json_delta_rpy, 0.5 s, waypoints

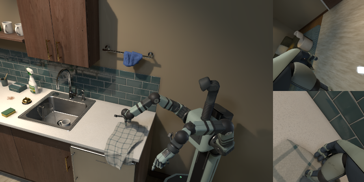R 447 -474 932, 0 0 -100, -70 -71 0, 34, tips 13 16 105, 17 63 105, 3 63 105, -10 63 102. L 601 212 1193, 0 0 -100, -100 0 0, 61, tips 13 11 103, 13 -89 104, 6 -37 62, -8 -33 56. Camera 1137 791 2086, -45 -74 -50, -87 48 7

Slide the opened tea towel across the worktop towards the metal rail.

{"right": {"position": {"x": 0.0, "y": 0.6, "z": -13.9}, "rotation": {"roll": 0.0, "pitch": -0.1, "yaw": 0.0}, "thumb": {"thumb_x": -0.1, "thumb_y": -0.6, "thumb_z": -0.3}, "index": {"index_x": -0.1, "index_y": -0.1, "index_z": 0.3}, "middle": {"middle_x": 0.2, "middle_y": -0.3, "middle_z": 0.5}, "ring": {"ring_x": -0.2, "ring_y": 0.2, "ring_z": 0.2}}, "left": {"position": {"x": -0.2, "y": 0.5, "z": -0.1}, "thumb": {"thumb_x": -0.1, "thumb_y": -0.3, "thumb_z": 0.1}, "index": {"index_x": 0.6, "index_y": -0.2, "index_z": 0.4}, "middle": {"middle_x": 0.0, "middle_y": 0.0, "middle_z": -0.1}, "ring": {"ring_x": 0.3, "ring_y": 0.3, "ring_z": 0.6}}}
